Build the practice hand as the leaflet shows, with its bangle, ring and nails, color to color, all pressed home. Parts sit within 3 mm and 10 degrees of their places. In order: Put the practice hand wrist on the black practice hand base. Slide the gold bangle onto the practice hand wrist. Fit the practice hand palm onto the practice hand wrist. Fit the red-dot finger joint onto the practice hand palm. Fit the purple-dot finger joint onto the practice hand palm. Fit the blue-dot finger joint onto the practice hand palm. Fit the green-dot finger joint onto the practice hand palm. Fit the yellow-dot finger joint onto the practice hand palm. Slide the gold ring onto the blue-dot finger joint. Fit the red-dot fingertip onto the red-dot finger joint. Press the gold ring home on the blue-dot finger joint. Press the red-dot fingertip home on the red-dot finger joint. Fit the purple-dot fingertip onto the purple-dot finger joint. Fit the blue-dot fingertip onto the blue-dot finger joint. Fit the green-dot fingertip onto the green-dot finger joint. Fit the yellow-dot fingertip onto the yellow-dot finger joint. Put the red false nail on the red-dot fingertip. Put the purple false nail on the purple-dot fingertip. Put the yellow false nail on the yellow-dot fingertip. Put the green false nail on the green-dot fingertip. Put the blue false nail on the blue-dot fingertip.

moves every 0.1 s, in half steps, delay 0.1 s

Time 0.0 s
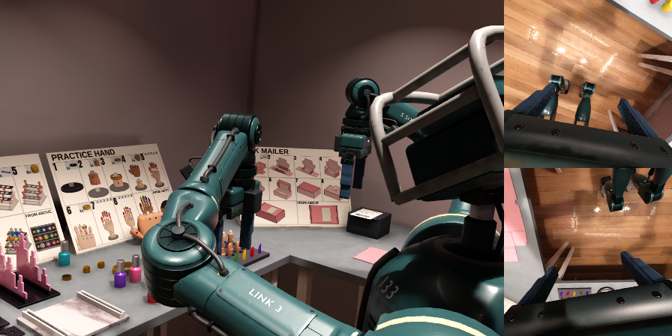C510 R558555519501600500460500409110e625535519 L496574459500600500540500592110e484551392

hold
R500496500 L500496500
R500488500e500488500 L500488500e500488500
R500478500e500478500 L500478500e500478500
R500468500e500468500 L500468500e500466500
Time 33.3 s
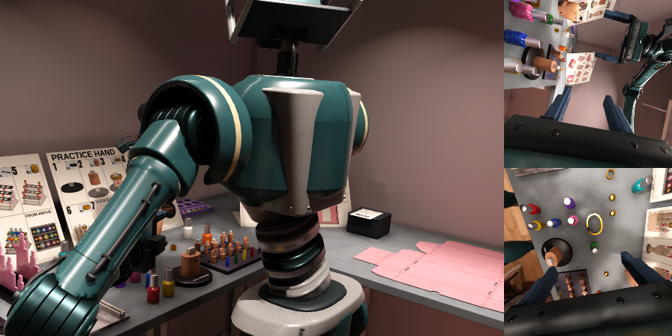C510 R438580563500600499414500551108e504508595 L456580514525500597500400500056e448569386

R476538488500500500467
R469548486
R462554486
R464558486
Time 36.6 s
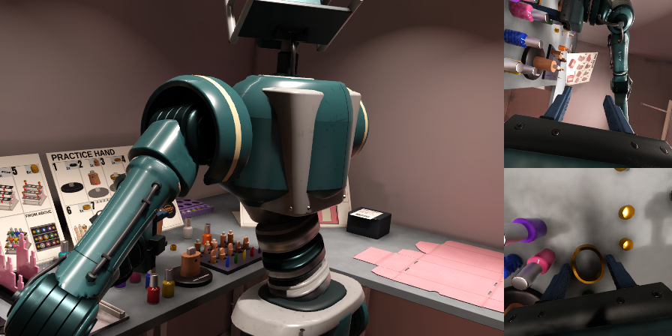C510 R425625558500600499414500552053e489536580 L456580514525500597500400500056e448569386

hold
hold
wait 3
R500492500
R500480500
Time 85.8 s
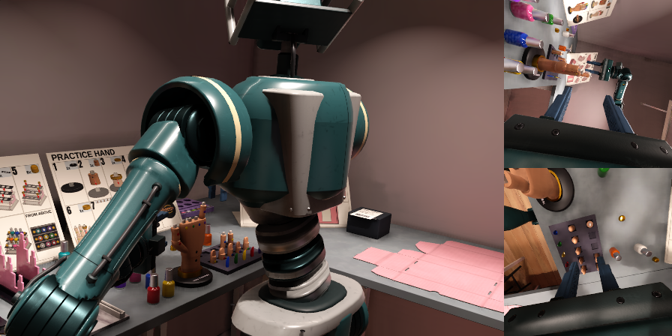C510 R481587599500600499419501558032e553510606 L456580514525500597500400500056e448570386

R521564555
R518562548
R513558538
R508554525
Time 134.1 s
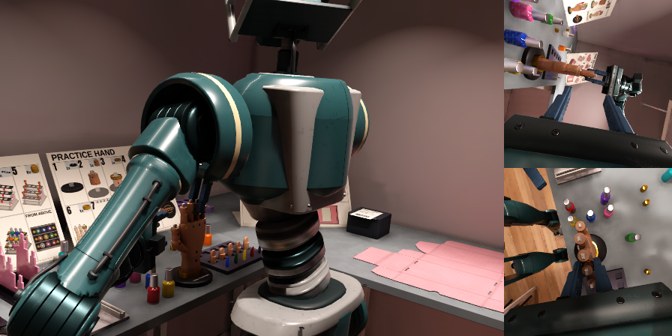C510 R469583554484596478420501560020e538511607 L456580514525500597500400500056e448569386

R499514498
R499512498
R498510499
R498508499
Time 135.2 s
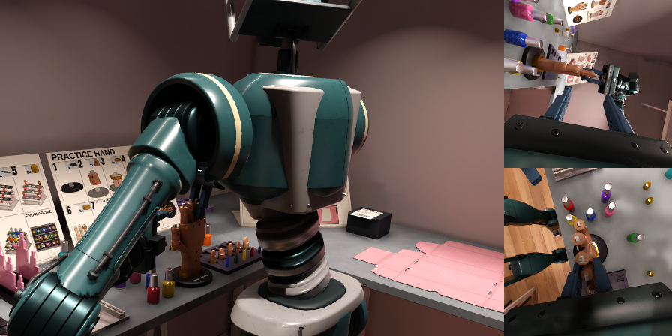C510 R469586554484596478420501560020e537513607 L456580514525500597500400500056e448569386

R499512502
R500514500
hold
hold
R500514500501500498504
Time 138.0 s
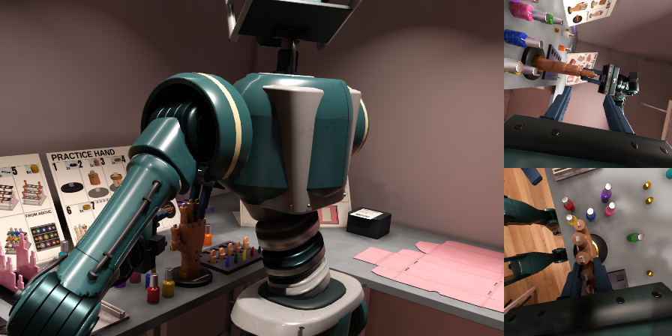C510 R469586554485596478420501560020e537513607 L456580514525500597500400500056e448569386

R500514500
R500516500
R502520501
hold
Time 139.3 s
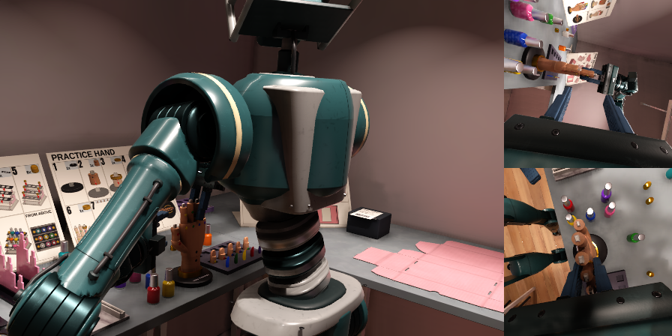C510 R469587554484596478420500559020e537514607 L456580514525500597500400500056e448569386

R498498499
R498496499
R498494499
hold
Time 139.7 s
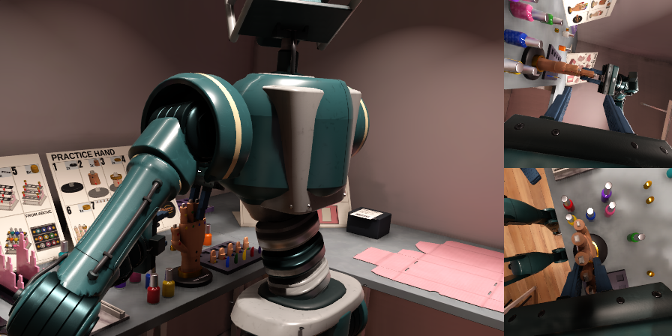C510 R469586554485596478420501560020e537513607 L456580514525500597500400500056e448569386

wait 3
R498502499
R500504500
R500506500
hold
hold
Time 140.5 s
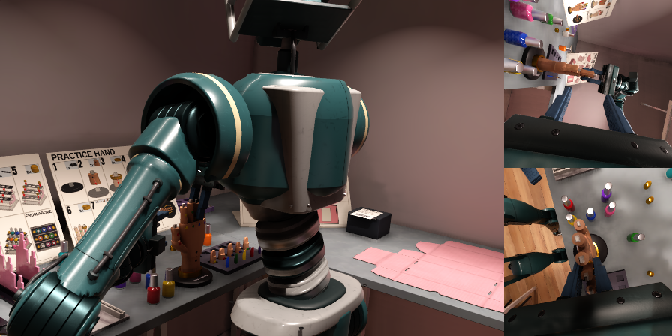C510 R469587554485596478420501560020e537514607 L456580514525500597500400500056e448569386

hold
R500502500500500500515
R500502500500500500513
hold
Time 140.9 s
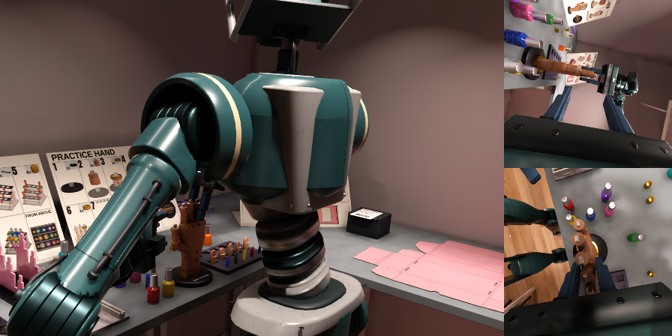C510 R469587554485596478420501560033e537514607 L456580514525500597500400500056e448569386

hold
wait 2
R500492500e499490498
R500484500
R500470500
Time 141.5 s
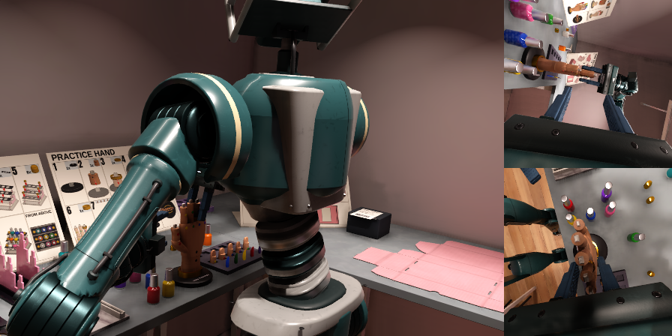C510 R469586554485596478420501560033e537512607 L456580514525500597500400500056e447570386

R501458502
R501450504
R502446507502502499500
R508452517505504497500
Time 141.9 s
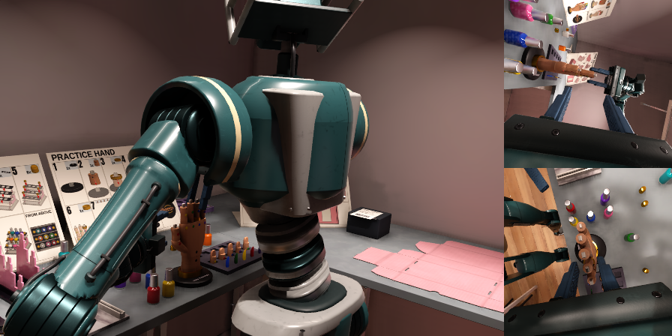C510 R469578554485596478420501560033e539510607 L456580514525500597500400500056e447570386

R517466531506508493500
R524484550511510490500e527484499
R530496566514514487500
R535504578516516486500
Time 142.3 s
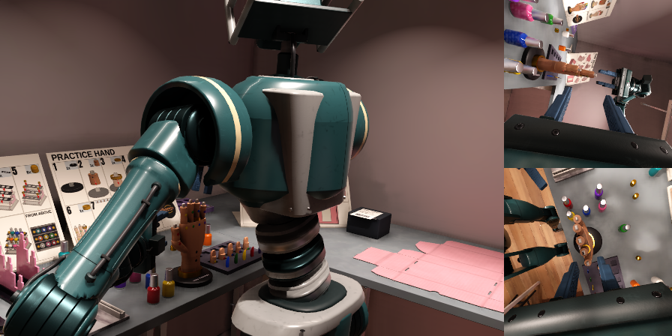C510 R473571563489598486424501565033e546505606 L456580514525500597500400500056e448569386

R539514579516514486500
R534526567514512487500
R528542557511510490500
R522560543508506494500
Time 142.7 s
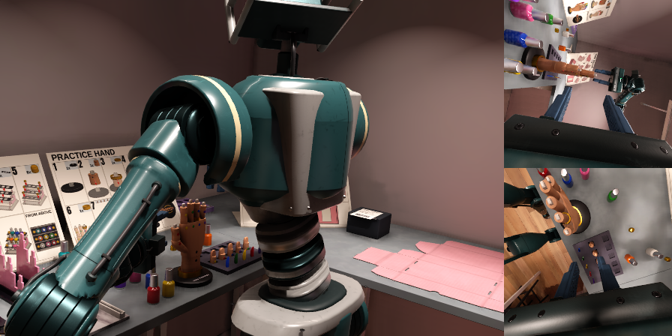C510 R481575578498600496431501572033e552508606 L456580514525500597500400500056e448569386

R519574530505504497500e508520502
R515582522502502499500
R513582520
R512580516
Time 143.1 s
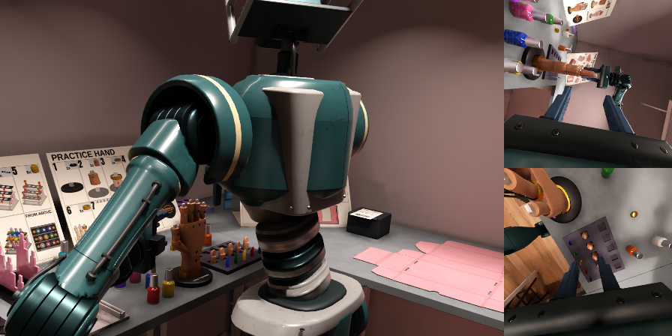C510 R484588584500600499433500574033e553512607 L456580514525500597500400500056e448569386

R509572513
R504564507
R501554502
R498544499e483510502
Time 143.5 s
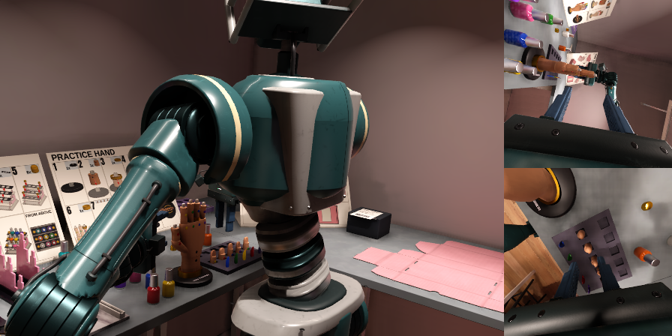C510 R486606587500600499433501574033e551519607 L456580514525500597500400500056e448569386

R497534497
R499524498
R501516498
R501508498
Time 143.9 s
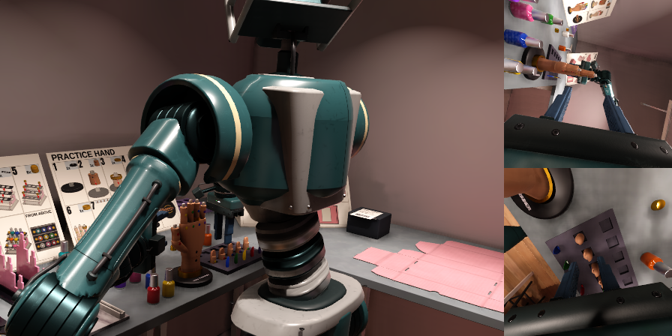C510 R486612587500600499433500574033e549520607 L456580514525500597500400500056e448569386

hold
hold
hold
R501502502500500500497
R501506502500500500507
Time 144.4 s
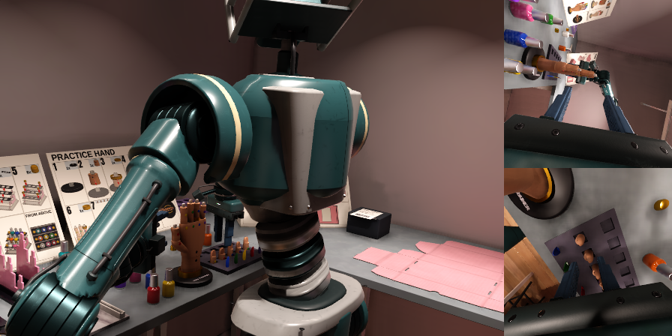C510 R486613586500600499433500574033e548521607 L456580514525500597500400500056e448569386

R501516502
R499522502
R500528500
R498530499
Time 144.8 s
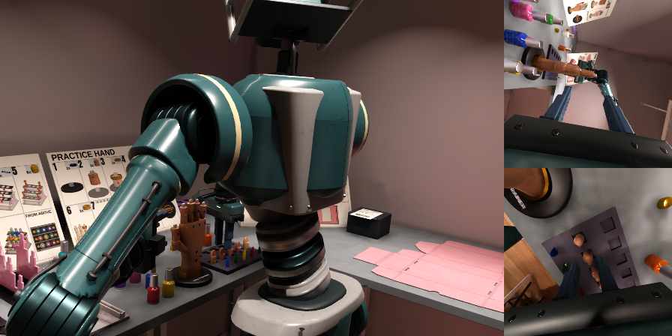C510 R486617587500600499433500574030e547523607 L456580514525500597500400500056e448569386

R498528499
R499524502
R499516502
R500510500
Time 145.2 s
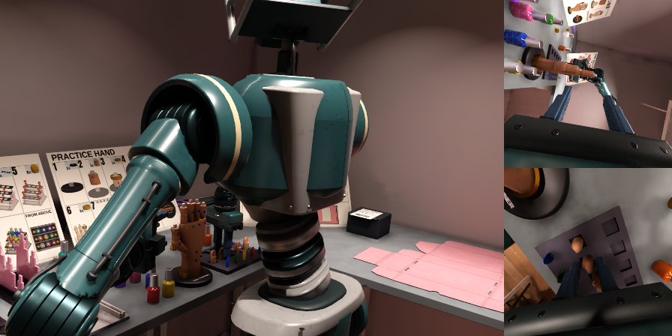C510 R486623587500600499433501574030e545525607 L456580514525500597500400500056e448569386

R500504500
R500502500
hold
hold
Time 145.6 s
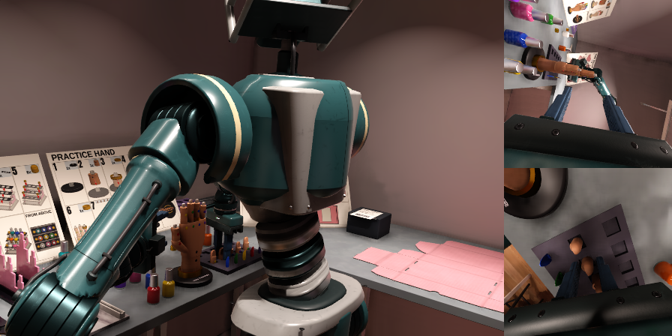C510 R486623587500600499433500574030e545525607 L456580514525500597500400500056e448569386

R500500500500500500479
hold
hold
hold
hold
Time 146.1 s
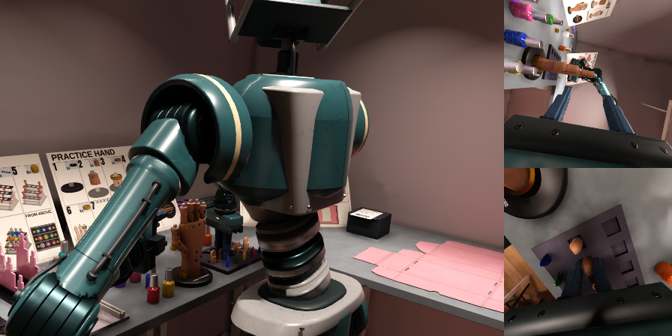C510 R486623587500600499433500574019e545525607 L456580514525500597500400500056e448569386

hold
R501492498
R502484499
R500474500
R500466500
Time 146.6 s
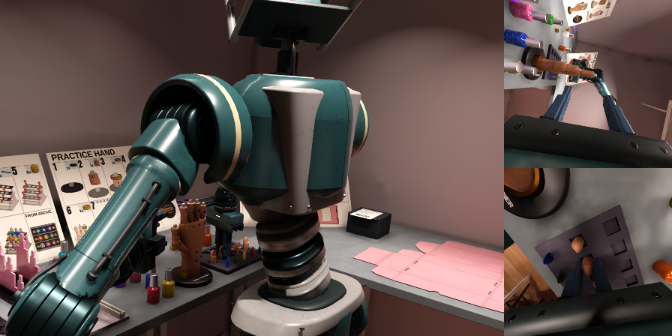C510 R486621587500600499433500574019e546525607 L456580514525500597500400500056e448569386

R497452497
R490442497e506472502
R477432494e494468500
R465428491e484470500
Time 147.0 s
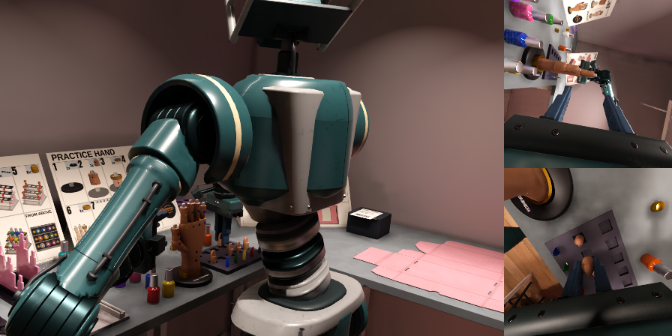C510 R484608586500600499433500574019e548519607 L456580514525500597500400500056e448569386

R457426489e475470500
R454428488e468472498
R451434481e460472496
R450442470
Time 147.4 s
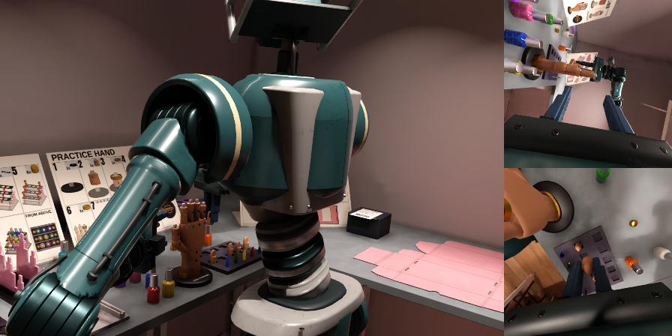C510 R476595584500600500433500574019e543514607 L456580514525500597500400500056e448569386

R450452456
R449464441
R449474433
R449478427500502500500
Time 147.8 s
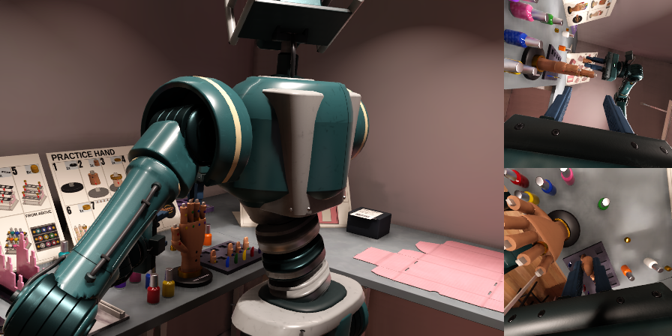C510 R463585572500600500433500574019e528509605 L456580514525500597500400500056e447570386

R448480424e422484473
R449482425e425484470
R459482429e435488471
R473486437e449490474
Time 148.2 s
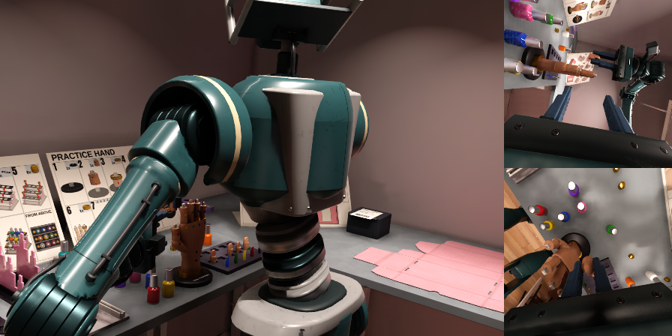C510 R453580556500600500433500575019e511506598 L456580514525500597500400500056e448569386

R489490446499502502500
R502498453
R517504459
R526508465
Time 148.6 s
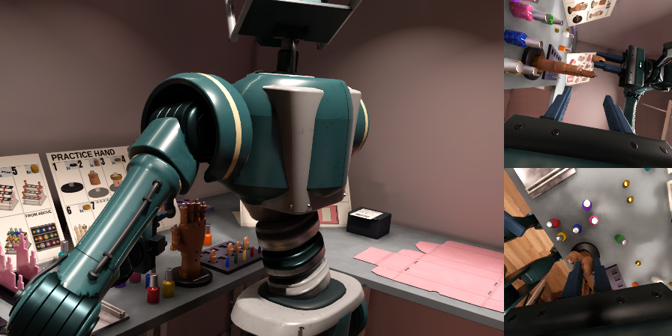C510 R453580545499600500434500575019e506505595 L456580514525500597500400500056e448569386

R526510474
R522510479
R518508488
R514508495
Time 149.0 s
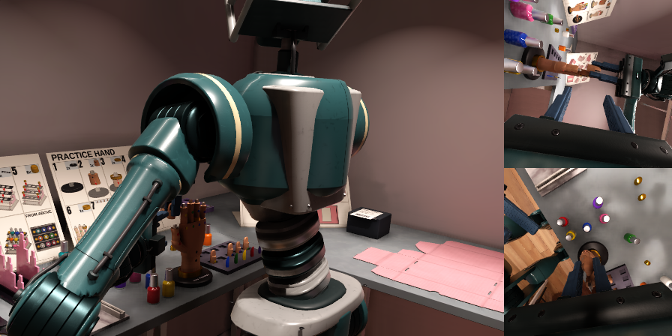C510 R458582540499600500434500575019e505505595 L456580514525500597500400500056e448569386

R509508498
hold
hold
R500500500
hold
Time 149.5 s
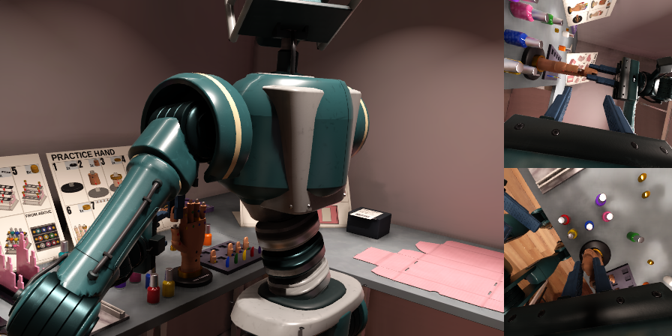C510 R459583540499600500434500575019e505506595 L456580514525500597500400500056e448569386

hold
R502500501
R502502499
R502504499
R504506499
R504508499
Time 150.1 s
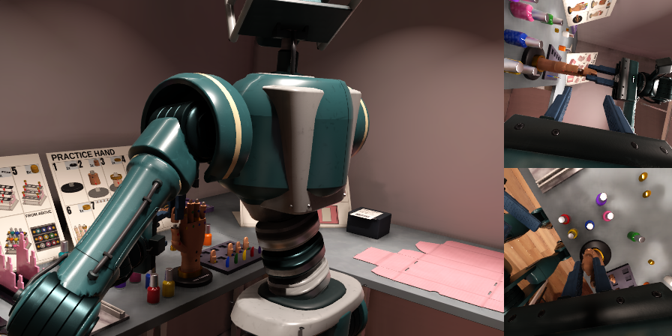C510 R459583540499600500434500575019e505506595 L456580514525500597500400500056e448569386

R502510499
R500510500
R498510499
hold
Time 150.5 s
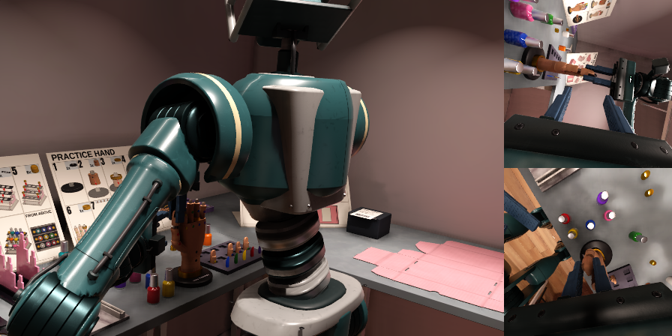C510 R460585540499600500434500575019e505507595 L456580514525500597500400500056e448569386

R500510500
hold
hold
hold
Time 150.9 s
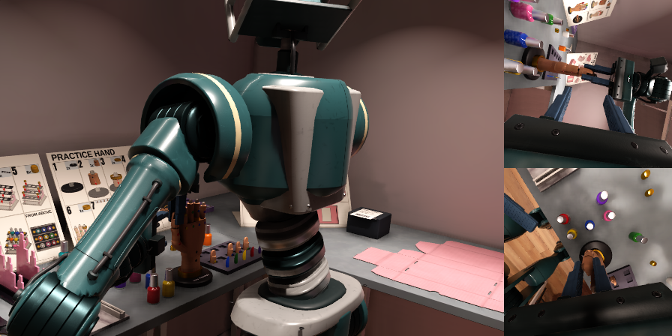C510 R460586540499600500434499575019e505507595 L456580514525500597500400500056e448569386

R501502498
R500506500
R501508498
R501508498
R501510498
